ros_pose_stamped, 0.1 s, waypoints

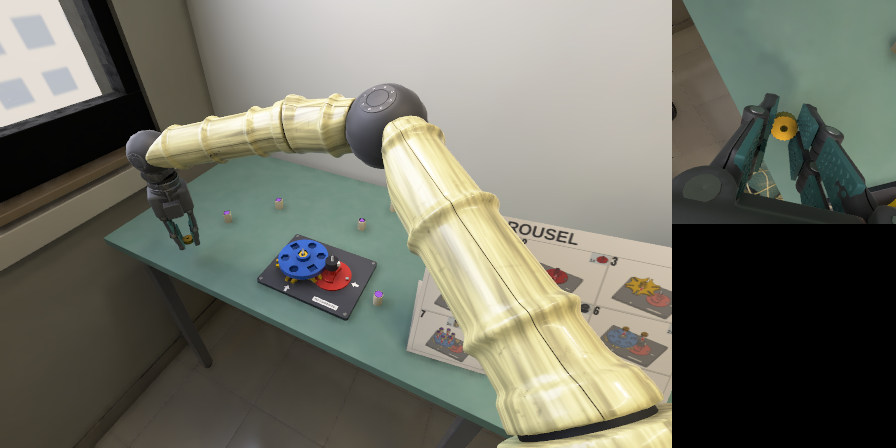R 734 335 75, 0 -1 -100, 40 -91 1, 22. Base. Head -3 41. Camera 135 -3 612, 76 -4 -65, -5 -100 0
pose: {position: {x: 0.7340, y: 0.3351, z: 0.0749}, orientation: {x: 0.978, y: 0.207, z: 0.000, w: 0.003}}
gripper: {position: 0.0224}
base: {forward: 0.0000, left: 0.0000, turn_left: 0.000}
head: {pan: -0.054, tilt: 0.707}

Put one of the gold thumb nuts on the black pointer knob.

pose: {position: {x: 0.7222, y: 0.2880, z: 0.0966}, orientation: {x: 0.980, y: 0.201, z: -0.005, w: 0.002}}
gripper: {position: 0.0136}
base: {forward: 0.0005, left: 0.0000, turn_left: 0.001}
head: {pan: -0.050, tilt: 0.707}
